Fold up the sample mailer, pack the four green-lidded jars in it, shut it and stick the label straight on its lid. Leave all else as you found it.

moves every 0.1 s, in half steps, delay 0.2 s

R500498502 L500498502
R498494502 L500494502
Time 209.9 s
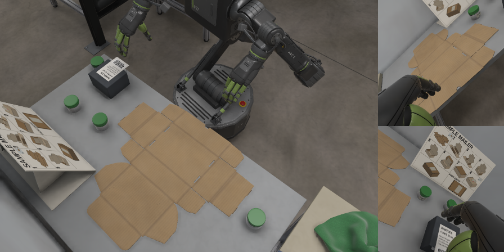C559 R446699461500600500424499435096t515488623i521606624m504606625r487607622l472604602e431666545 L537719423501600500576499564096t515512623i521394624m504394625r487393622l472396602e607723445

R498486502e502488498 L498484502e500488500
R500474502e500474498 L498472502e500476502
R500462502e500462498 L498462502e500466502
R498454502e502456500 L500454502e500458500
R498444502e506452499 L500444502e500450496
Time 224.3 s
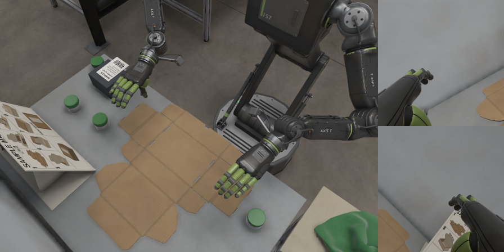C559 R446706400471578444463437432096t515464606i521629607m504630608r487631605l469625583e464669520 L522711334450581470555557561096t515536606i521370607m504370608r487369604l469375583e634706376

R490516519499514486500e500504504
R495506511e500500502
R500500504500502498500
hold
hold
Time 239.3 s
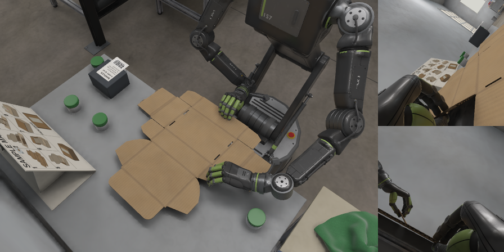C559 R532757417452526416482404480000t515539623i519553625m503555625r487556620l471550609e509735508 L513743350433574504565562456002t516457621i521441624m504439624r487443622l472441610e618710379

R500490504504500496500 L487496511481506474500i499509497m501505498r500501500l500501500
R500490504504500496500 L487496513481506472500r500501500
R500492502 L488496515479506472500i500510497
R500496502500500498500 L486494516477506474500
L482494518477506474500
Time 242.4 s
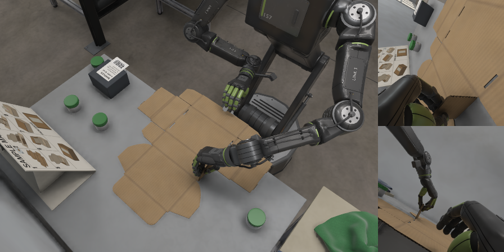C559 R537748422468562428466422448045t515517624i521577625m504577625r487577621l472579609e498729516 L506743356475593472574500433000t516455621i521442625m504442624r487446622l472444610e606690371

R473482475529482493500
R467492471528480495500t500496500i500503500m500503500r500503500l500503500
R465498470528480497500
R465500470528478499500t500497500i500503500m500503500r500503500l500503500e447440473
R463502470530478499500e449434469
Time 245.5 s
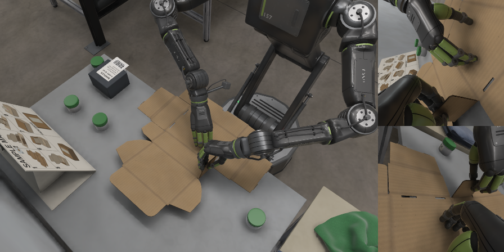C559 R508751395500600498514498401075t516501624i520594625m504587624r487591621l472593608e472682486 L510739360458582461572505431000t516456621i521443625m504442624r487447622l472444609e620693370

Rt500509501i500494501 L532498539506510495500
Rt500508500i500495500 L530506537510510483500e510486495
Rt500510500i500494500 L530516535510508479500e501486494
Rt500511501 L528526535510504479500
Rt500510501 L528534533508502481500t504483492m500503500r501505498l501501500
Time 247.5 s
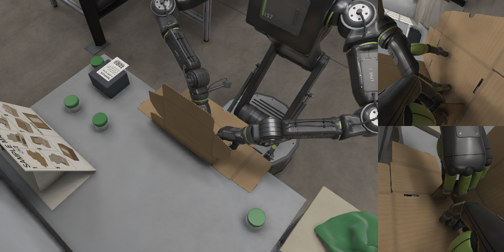C559 R509749398499600498513499401073t515503624i521591626m504591625r487591621l473592608e471682488 L521745375462587468566501425000t517454621i522442625m503444624r488446621l473445609e627693369

R536490534474520499500t500503500m500499500r500498500l499500500
R538496534472522499500t501510500i500496500m500496500
R538496532472524499500t500504500i500497500r500496500l500497501
R538496532470524499500i500497500
R538496532470522501500t500499500i500497500m500497500r500496500l500496501e526566539
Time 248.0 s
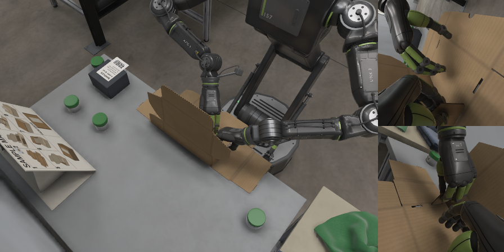C559 R518744406497597475494475403064t515509624i521589626m504588625r487590621l472591608e472695501 L521745375462587468566501425000t517454621i522442625m503444624r488446621l473445609e627693369

R538498534470522501500e534564535
R538498534470524499500t500503500i500497500m500496500r500496500l500496500
R540498532472524499500t500501500i500501500m500499500
R539498530472522499500t500511500i500496500m500497500r500496500l500497500
R539500530470522499500t500504500i500497500m500497500l500498500e553560523
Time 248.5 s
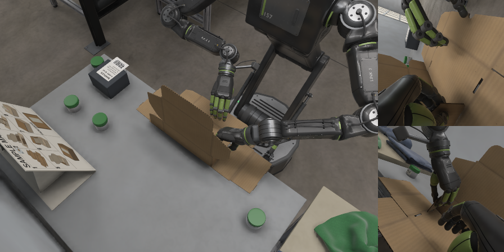C559 R528743416489586450475449418061t515509624i521585626m504584625r487584621l473585609e482713511 L521745375462587468566501425000t517454621i522442625m503444624r488446621l473445609e627693370

R533508529470522503500t500504500m500495500r500495500l500496500
R529522525471520509500t500501500i500496500m500495500
R525536524471520513500t500503500i500496500m500495500r500495500l500495500
R522544522471518513500t500504500i500495500m500495500r500496500
R522544520471516515500t500504500i500494500m500495500r500495500l500495500e553534503
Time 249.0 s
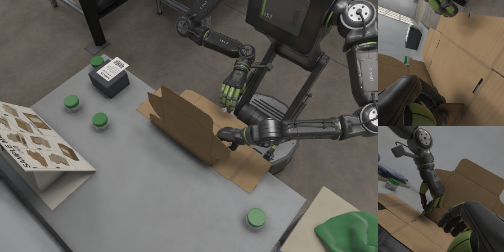C559 R537746423474568432464427442048t515516625i521580626m504578625r487578621l473580609e497728517 L521745375462587468566501425000t517454621i522442625m503444624r488446621l473445609e627693369

R520544520471518515500t500504500i500494500m500496500r500496500l500496500e554532494
R516534514479514512500t500504499i500497499m500499500
R507516505490506505500t501515497i500492498m500496499
Rt500503500i500496500m500499500
Rt500508498i500494499m500497499
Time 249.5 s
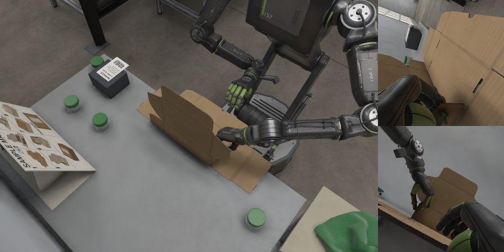C559 R541755428458548423467413463033t515524624i521572625m504573625r487573621l473575609e509735517 L521745375462587468566501425000t517454621i522442625m503444624r488446621l473445609e627693369

Rt499493502i500503501m500501501
Rt499494501
hold
R497502494
R495504492
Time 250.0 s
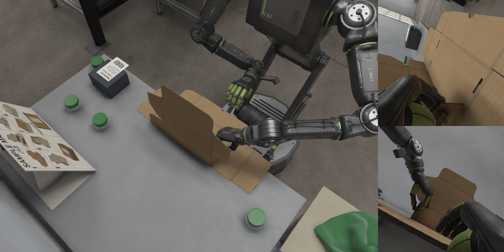C559 R541755428458549423466413463035t515522624i521572626m504572626r487573621l473575609e509735517 L521745375462587468566501425000t517454621i522442625m503444624r488446621l473445609e627693369

hold
hold
hold
R478502480498498502500t501501500i500499500m500499500r500498500l500499500
R456504460l500498500
R447504453498498502500t501506499i500497499m500498499r500498500l500498500
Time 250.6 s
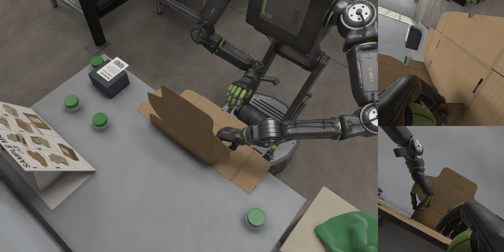C559 R541755427459549423467413463035t514522624i521572626m504572626r487573621l473575609e508735516 L521745375462587468566501425000t517454621i522442625m503444624r488446621l473445609e627693369

R453502457496496502500t500505500i500495500m500495500r500496500l500496500
R469498473i500495500m500495500r500496500l500495500
R487494489t500502500i500496500m500495500r500496500l500495500
R498492498t500503500i500495500m500495500r500496500l500495500e493496495
R498490496502502498500t500504500i500495500m500495500r500496500l500495500
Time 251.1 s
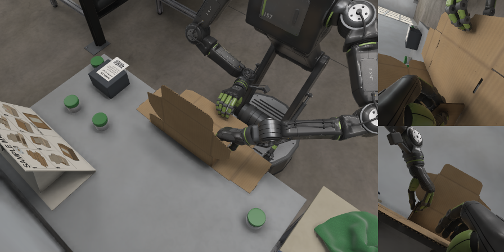C559 R530755417459546421470412465025t515527624i521566625m504567625r487568621l473570609e503732513 L521745375462587468566501425000t517454621i522442625m503444624r488446621l473445609e627693369

R491478491513502491500i500495500m500495500r500496500l500495500
R486464485524500481500t500503500i500495500m500495500r500496500l500495500
R484462484528500477500t500499500i500495500m500495500r500496500l500495500
R484468482526500475500i500495500m500495500r500496500l500495500
R484474480526500475500i500495500m500494500r500496500l500495500e478484484
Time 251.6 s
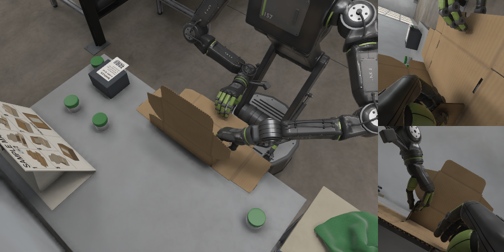C559 R529749416464558428461420455016t515528625i521559625m504559626r487562621l473562609e499730513 L521745375462587468566501425000t517454621i522442625m503444624r488446621l473445609e627693369

R484476478528500475500i500495500m500494500r500496500l500495500
R482480478528500477500t501508499i500497500m500499500r500492500l500494500
R482484478528500477500t502519496i500495497m500499498r500492500
R481486476528500475500t504532490i499489494m500496496
R479486472528500475500t505536486i499487493m501494496r500498500
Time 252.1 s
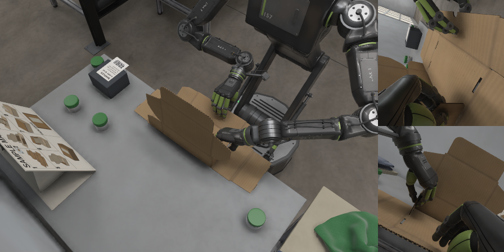C559 R525744413480581446446445437014t513523625i521552626m504553625r487554622l473554609e494726508 L520745375462587468566501425000t517454621i522442625m503444624r488446621l473445609e627693369

R474484463524502479500t504522492i500496498m500499499r500503500l499503500e481474456
R469486453520502484500t503506499i500508502m500509502r500508501l500507500e483472450
R468492447517500486500t502488502i501518502m500516502r500516501l499517500
R468498447515500488500t502493502i500514502m500512502r500511500l500508500
R465506449509502493500t502482501i500521501m500516501r501512499l500516500
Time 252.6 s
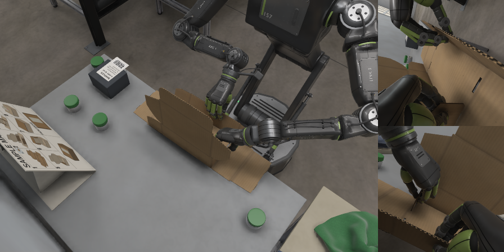C559 R520740405497594465437471428002t513536622i521552624m504555624r487556622l472557609e490720497 L520745374462587468566501425000t517454621i522442625m503444624r488446621l473445609e627693370

R463514454t503496500i500507501m500506501r500505499l500506500
R465518455500502498500t503486499i500514500m500515500r500511500l500515500
R467520457t503489499i500511500m500512500r500513500l501510500
R477516472502500500500t504491499r500512500l501509499e497492488
R491510491t504496500i500505500m500505500r500508500l500506499e496494496
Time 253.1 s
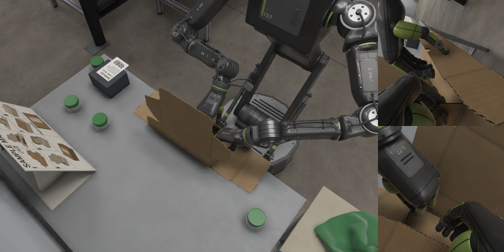C559 R512742394502596471436479426050t513510624i521575626m504576626r487573622l472577610e490717491 L520745374462587468566501425000t517454620i522442625m503444624r488446621l473445609e627693369

R506496515504502498500t504500500e496498504
R516482537507502493500t504497500i500505500m500505500r500506500l500505500e493498513
R513470543507500493500t502498500e486492518
R506462542505498493500t501495500i500508500m500508500r500508500l500507499
R500456540503494492500t499494500i500508500m500508500r500508500l500507498
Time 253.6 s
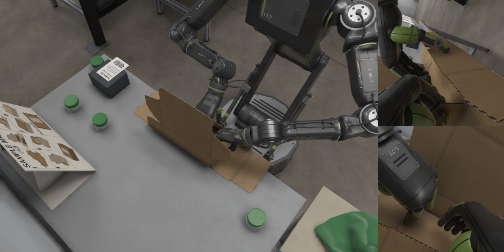C559 R513739397506597475436484425069t518502624i521585626m504585625r487586622l473587609e487715493 L520745374462587468566501425000t517454620i522442625m503444624r488446621l473445609e627693370

R498456536503492492500
R496474523t498499501l500502499
Rt498503501
Rt498504501
hold
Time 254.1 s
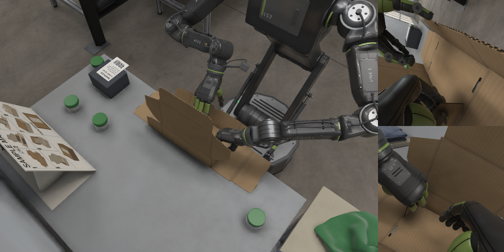C559 R514729406512597477439489422083t516496624i521594626m504594625r487594622l473593608e483712497 L520745374462587468566501425000t517454620i522442625m503444624r488446621l473445609e627693370

hold
hold
hold
R500500500
hold
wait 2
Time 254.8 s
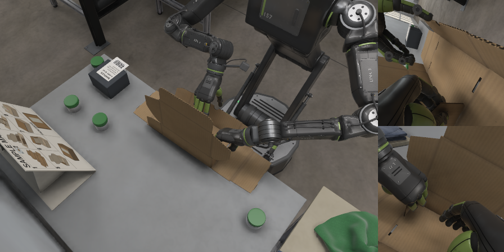C559 R514730406512597477439489422080t515499625i521594626m504594625r487595622l473593608e483712497 L520745374462587468566501425000t517454620i522442625m503444624r488446621l473445609e627693370

R463496512500494496500
R428490528501490492500
R415488535501488492500
R415488533501488492500
R417488533501488492500e469456572
R417488531499488494500
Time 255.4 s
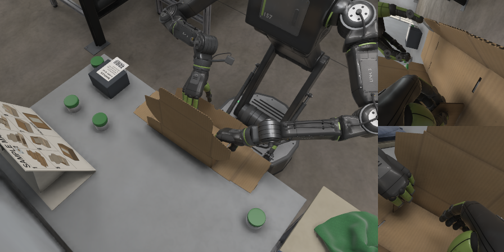C559 R500728412518596479445492417080t515499625i521594626m504594625r487595622l473593608e476705512 L520745374462587468566501425000t517454620i522442625m503444624r488446621l473445609e627693370

R417488531499488494500
R418488527501488492500
R420488504501490494500
R421490480500492496500
R422492464
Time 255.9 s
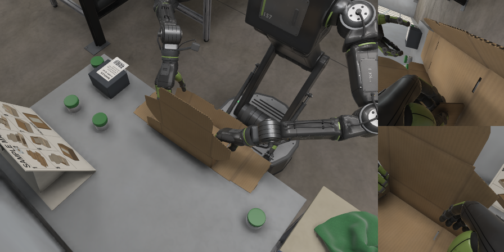C559 R478724420527595482454496411080t515499625i521594626m504594625r487595622l473593608e471695525 L520745374462587468566501425000t517454620i522442625m503444624r488446621l473445609e627693369

R428494465500496498500
R452510505500490496500
R477528547499488494500
R478538559501488494500
R465542546501486494500
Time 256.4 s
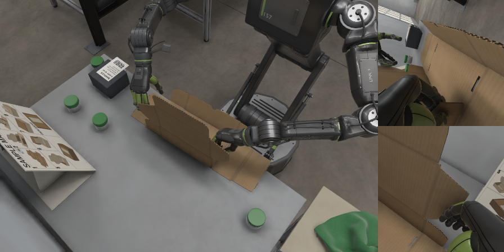C559 R461725418532594484461497408080t515499625i521594626m504594625r487595622l473593608e470695522 L520745374462587468566501425000t517453620i522442625m503444623r488447621l473445609e627693369

R454546525501486494500
R452548503501488494500
R455550475499490494500
R465548455500490496500
R503534451
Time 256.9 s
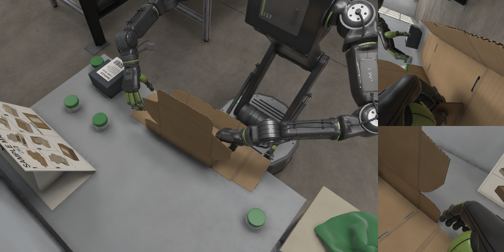C559 R450737426539591489472500404080t515499625i521594626m504594625r487595622l473593608e472698518 L520745374462587468566501425000t517454620i522442625m503444623r488447621l473445609e627693370

R542520459500498500500
R557510490
R556506520e501506552
R557502528i500499500
R564502519
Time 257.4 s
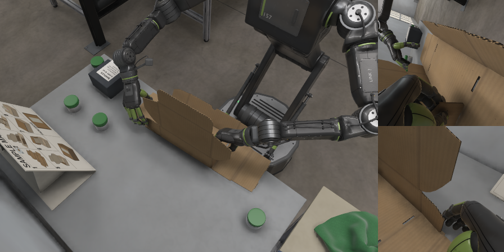C559 R456744418541591490476500403080t515499625i521595625m504594625r487595622l473593608e473701516 L520745374462587468566501425000t517453620i522442625m503444623r488447621l473445609e627693369

R567502505
R569500491
R566500475i501498500
R555500468502500500500
R514498501500506500500
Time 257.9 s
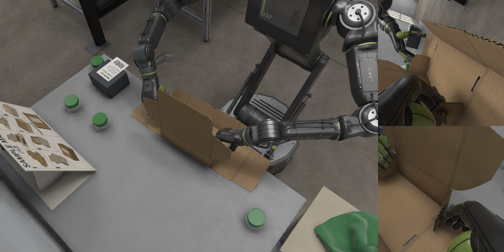C559 R473744421540591489475499403080t515499625i519594625m504594625r487595622l473593608e475703523 L520745374463587468566501425000t517454620i522442625m503444623r488447621l473445609e627693369

R468496540500514500500i502501500
R450496556500520500500
R457496547500524500500i500501500
R466496538502528502500
R473496531502530502500
